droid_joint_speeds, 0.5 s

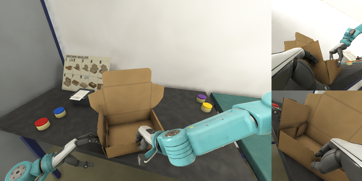R joints 103 37 -112 132 28 -66 111, 459 -53 868, 8 27 -96, 98 14 12, 0, tips 15 41 123, 20 53 125, 3 53 125. L joints 11 25 -3 103 115 -59 -51, 449 128 869, 4 -89 -46, -58 36 -73, 74, tips 15 -3 124, 21 -91 125, 4 -91 125. Torso joints 230. Base. Head -6 31. Camera 189 -9 1307, 85 -9 -52, -11 -99 0

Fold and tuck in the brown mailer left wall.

[0.00, 0.00, 0.00, 0.00, 0.00, 0.00, 0.00, 1.00, 0.000, 0.000, 0.000, 0.000, 0.000, 0.000, 0.000, 0.000, 0.000, 0.39, 0.11, -0.08, -0.08, -0.08, -0.27, -0.26, 0.22, 0.000, 0.000, 0.000, 0.000, 0.000, 0.000, 0.000, 0.000, 0.000, 0.000, 0.000, 0.000, 0.000, 0.00, 0.00]
